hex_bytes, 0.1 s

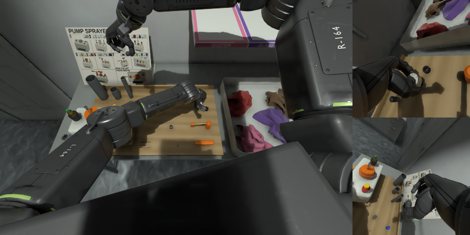R -169 309 403, -1 100 0, -91 0 41, 12, tips 14 22 91, 14 57 92, 5 36 62, -8 34 55, -18 33 50. L 114 604 408, 0 100 0, -64 0 -77, 31, tips 13 -17 104, 20 -60 105, 5 -60 105, -8 -34 49, -18 -33 44. Base. Head -15 61. Camera 681, 0 88 48, 100 0 0

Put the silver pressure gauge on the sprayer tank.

7FC7FB800800800800DA28008008008008008008008008008008008008008008007C986F78E800800800CDC800800800800800800800800800800800800800800800800800800800800
